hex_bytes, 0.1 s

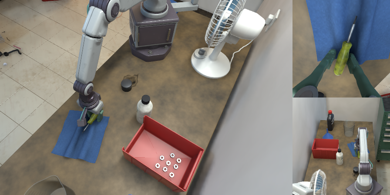R -167 707 323, 0 100 0, -90 0 43, 28. Camera 723, 6 86 51, 100 -7 0

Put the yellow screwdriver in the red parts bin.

8077FA8057ED7FE7FAD1B
